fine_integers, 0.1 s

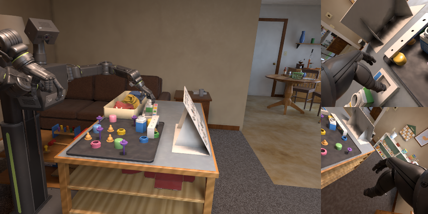R 384 -473 333, 0 0 -100, 96 29 0, 56, tips 13 5 105, 20 74 105, 5 74 105, -9 34 55, -18 33 50. L 598 280 134, 0 1 -100, -100 7 0, 66, tips 13 0 104, 20 -79 105, 5 -79 105, -8 -34 56, -18 -32 50. Base. Camera 839 -1154 521, -10 96 -27, 99 11 4
38372,-47256,33273,18655,25267,-63,5626,1293,479,10469,2030,7354,10540,514,7376,10524,-859,3357,5514,-1795,3278,4975,59838,27972,13436,-21440,22907,48,6623,1282,12,10448,1980,-7868,10534,524,-7876,10540,-829,-3376,5556,-1772,-3245,4989,0,0,0

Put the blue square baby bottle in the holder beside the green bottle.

38383,-47258,33286,18660,25270,-43,5642,1302,484,10470,2026,7347,10533,509,7375,10522,-865,3381,5520,-1747,3302,4970,59858,21132,14191,-20525,23733,-74,6646,1298,16,10445,1977,-7885,10532,519,-7893,10540,-830,-3378,5492,-1751,-3236,4992,-2,-8,-2
